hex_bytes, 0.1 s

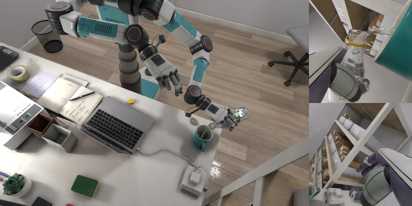R 79 549 426, 34 87 -36, 50 -49 -71, 42, tips 15 19 122, 23 76 123, 6 77 123, -9 32 78, -18 32 70. L 356 801 406, 71 64 -29, -32 66 68, 16, tips 19 -34 118, 20 -65 121, 5 -64 121, -12 -72 119, -28 -79 107. Camera 898, 2 83 55, 100 -2 0

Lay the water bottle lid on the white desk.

8008008008008008008C38008008008008008008008008008008008008008008008017EE8038137F1807FCC800800800800800800800800800800800800800800800
